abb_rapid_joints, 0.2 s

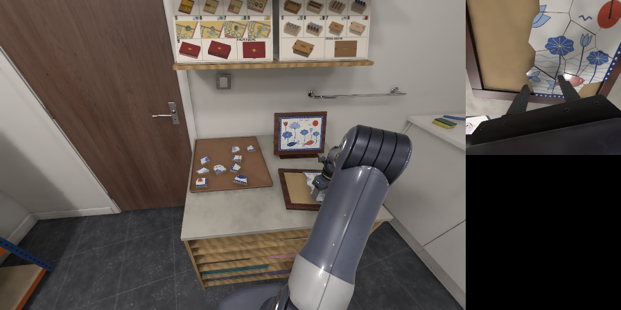R joints 36 45 76 0 58 -51, 474 -298 862, 0 0 -100, 26 -96 0, 59. Torso joints 455. Base. Camera 26 144 1492, 77 -7 -63, -10 -100 0
MoveAbsJ [35.7,45.5,76.1,-0.1,58.5,-50.9], vmax, fine, tool0;
g_MoveTo 59.1;
Set_torso [455.0];
Set_base [0.0,0.0,0.0];

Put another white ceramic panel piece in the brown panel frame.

MoveAbsJ [35.7,44.6,75.8,-0.1,59.7,-50.9], vmax, fine, tool0;
